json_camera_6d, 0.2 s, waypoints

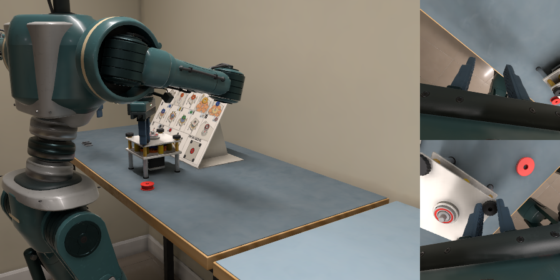R -198 -2 1382, 1 97 24, -15 24 -96, 25. L -412 -94 1593, 0 97 24, 89 11 -44, 50. Base. Camera 455, 0 -97 -24
{"right": {"position": [-0.198, -0.002, 1.382], "rotation": [0.989, 0.022, -0.145, -0.146, 0.237, -0.961], "gripper": 0.025}, "left": {"position": [-0.412, -0.094, 1.593], "rotation": [0.450, -0.217, 0.866, 0.893, 0.106, -0.437], "gripper": 0.050}, "base": [0.000, 0.000, 0.000]}

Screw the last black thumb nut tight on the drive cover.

{"right": {"position": [-0.199, -0.002, 1.382], "rotation": [0.990, 0.022, -0.142, -0.143, 0.236, -0.961], "gripper": 0.035}, "left": {"position": [-0.412, -0.094, 1.594], "rotation": [0.444, -0.218, 0.869, 0.896, 0.104, -0.432], "gripper": 0.050}, "base": [0.000, 0.000, 0.000]}
